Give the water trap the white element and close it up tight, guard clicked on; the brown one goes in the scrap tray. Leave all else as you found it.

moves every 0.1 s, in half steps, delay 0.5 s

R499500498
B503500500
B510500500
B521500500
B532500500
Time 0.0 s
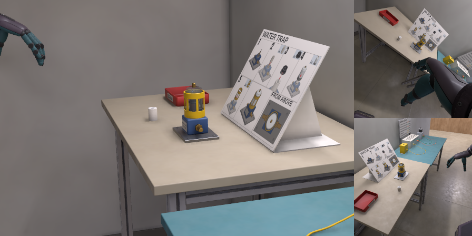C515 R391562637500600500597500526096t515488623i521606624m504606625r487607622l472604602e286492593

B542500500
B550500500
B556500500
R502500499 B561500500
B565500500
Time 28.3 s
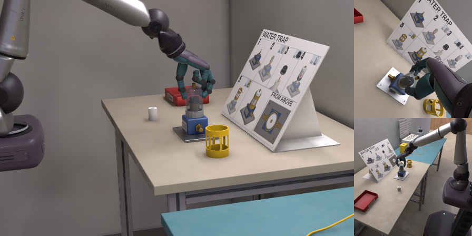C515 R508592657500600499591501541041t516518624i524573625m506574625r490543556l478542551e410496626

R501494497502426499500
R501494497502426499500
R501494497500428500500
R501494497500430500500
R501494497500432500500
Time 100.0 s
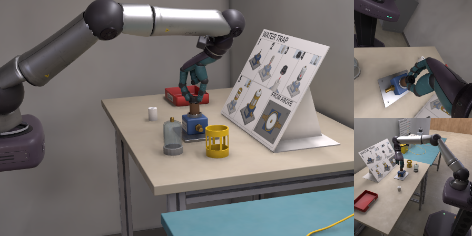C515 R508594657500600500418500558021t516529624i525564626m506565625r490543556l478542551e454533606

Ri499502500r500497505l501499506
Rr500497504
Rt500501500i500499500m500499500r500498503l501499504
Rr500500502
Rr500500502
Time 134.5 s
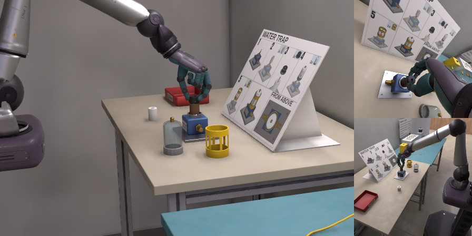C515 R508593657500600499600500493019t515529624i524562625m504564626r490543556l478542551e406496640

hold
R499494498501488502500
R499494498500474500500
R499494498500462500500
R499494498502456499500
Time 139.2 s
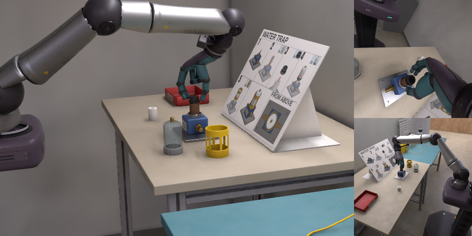C515 R508593657500600500418500558041t514519624i524575625m506575625r490542563l479539557e453530609

R498498501500520500500
R497498499500538500500
R497498499500554500500
R497498499500564500500
R498498501500574500500
R499498498501582497500
R499498498501588497500
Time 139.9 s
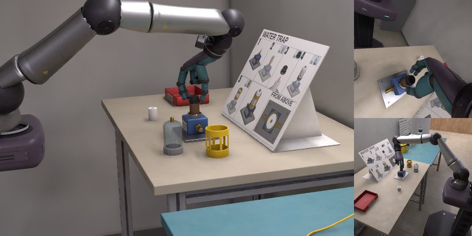C515 R508594657500600500422500563041t514519625i524575625m506575625r490540566l479539559e453530608

R499498498501594497500
R498498501500600500500
R497498499500604500500
R498498501500608500500
R499498498499612498500
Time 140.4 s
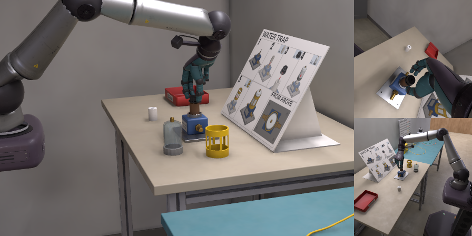C515 R508593657500600500467500594040t514519625i524575625m506575625r490540566l479539559e444521602

R497498499499610498500
R497498499499606496500
R498498501499596496500
R499496503499584498500
R499494503499574498500
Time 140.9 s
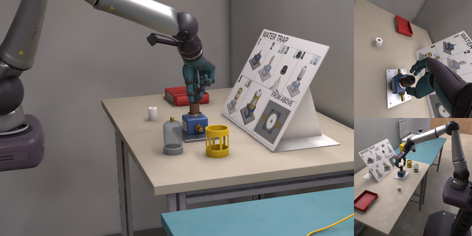C515 R508594657499600500544501590040t514519625i524575625m506575625r490540566l479539559e426506604

R498494501499572498500
R498496501499572498500
R500496500497574499500
R499496498497578499500
R499496498497590499500
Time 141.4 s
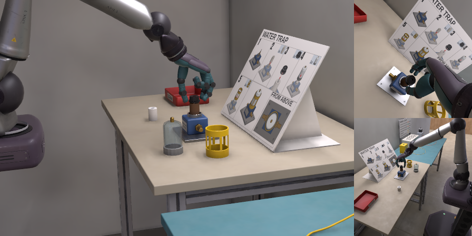C515 R508594657499600500594501534040t514519625i524575625m506575625r490540566l479539559e412496623

R499496498497602499500
R498496501496608500500
R498498501496610500500
R498498501496606500500
R497498499498600501500
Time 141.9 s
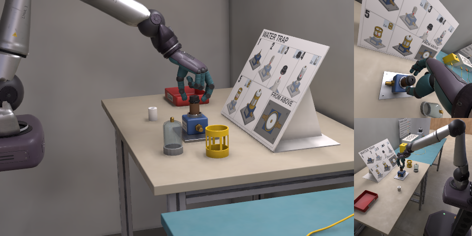C515 R508594657499600501597501477040t514519625i524575625m506575625r490540566l479539559e406497641

R497498499498594501500
R497498499499588503500
R498498501499580503500
R498498501499574503500
R497500499499566503500
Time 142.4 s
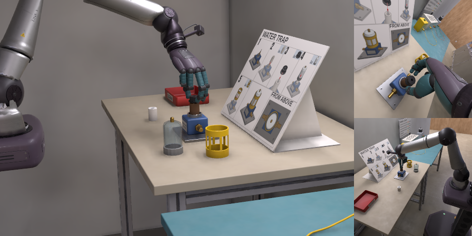C515 R508593657501600501549500413040t514519625i524575625m506575625r490540566l479539559e411505661

R497500499501558502500
R497500499501536502500
R497498499500518500500
R499498496500504500500
hold
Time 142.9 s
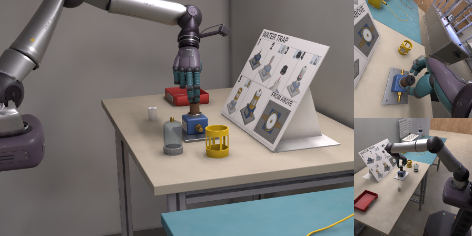C515 R508593657501600500486500401040t514519625i524575625m506575625r490540566l479539559e423518671

hold
Rt501506500i500496501m500495500
R497498499
Ri500495500m500495500
Rt500505500i500493500m500495500
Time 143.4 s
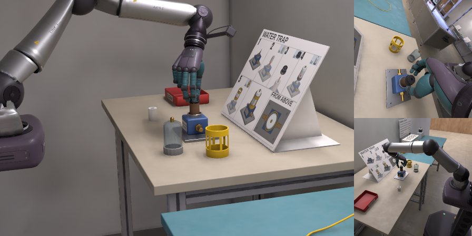C515 R508593657500600500465500406040t514519625i524575625m506575625r490540566l479539559e429523672

Rt500505500i500493500m500495500
Rt500505500i500494500m500495500
Rt500501500i499493500m500495500
Rt500502499i499497499m500499499
Rt501513496i499492497m500494497r500500499l500500499
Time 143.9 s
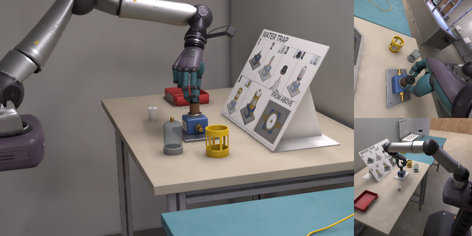C515 R508593657500600500466500406030t515525625i524570626m506570625r490540566l479539559e429523672

Rt502526491i498488495m500490495r500500497l501500497
Rt503533487i498484494m500485494
Rt503531488r500500497
Rr500500497l501501497
Rm499484493
Rr500500497
Rr500501497l500500498
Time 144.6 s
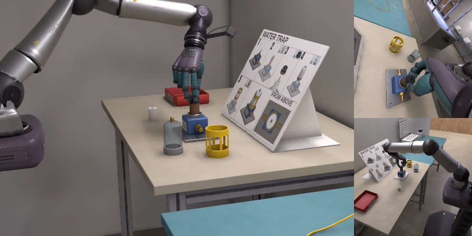C515 R508593657500600500465500406021t515529624i524564625m506565625r490540565l479539558e429523672

R499500498500498500500
R499500498502488499500
R499498498502476499500r500501498l500501498
R499498498502464499500
R499498498500456500500
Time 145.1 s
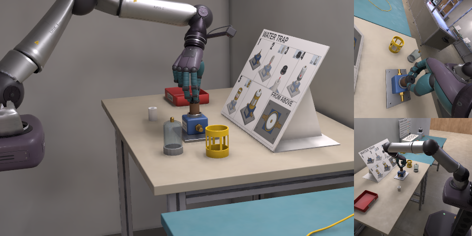C515 R508593657500600499466499406020t515529624i525563625m507566626r490540560l479540554e429523672

R499498498500448500500t505530488r499501499l500501499
R499498498502444499500
R499498498502438499500
R499496498501436497500
R499498498499432498500
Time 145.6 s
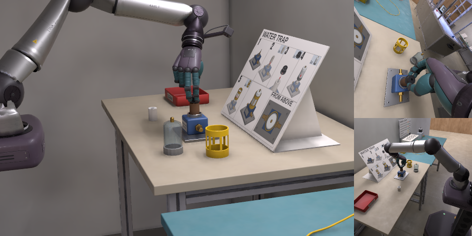C515 R508593657500600500481500402020t515530624i525563625m507566626r490542557l479541551e427521672

R499498498502430499500
R499498498502426499500
R499496498502426499500
R499496498500426500500
R499496498500428500500
